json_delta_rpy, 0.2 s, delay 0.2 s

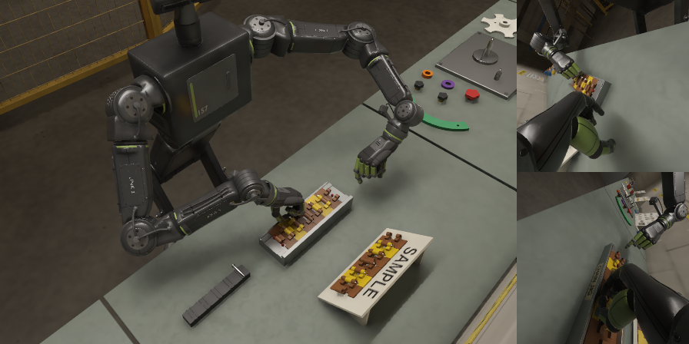R 394 -4 34, 30 -3 -95, 8 100 0, 0, tips 18 38 106, 19 52 108, 7 43 74, -10 40 66, -21 39 60. L 468 270 50, 23 -11 -97, 43 90 0, 32, tips 15 -14 124, 15 -79 125, 7 -43 74, -10 -40 66, -21 -40 59. Base. Camera 872 -555 1066, -49 45 -75, 70 72 -3

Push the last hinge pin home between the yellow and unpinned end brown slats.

{"right": {"position": {"x": -1.7, "y": -0.6, "z": 0.9}}, "left": {"grip": 0.34}}
